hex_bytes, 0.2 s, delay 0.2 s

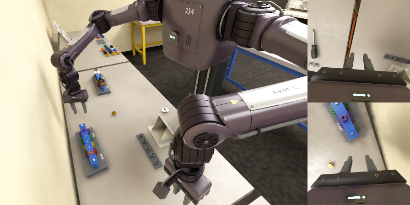R -390 591 710, 0 100 0, -99 0 -14, 40. L 79 488 226, 0 100 0, -60 0 80, 28. Base. Camera 699, 0 60 80, 100 0 0

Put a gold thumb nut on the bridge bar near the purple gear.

6128DA83D8047FD8B19AE800800800800800800BF2800800800
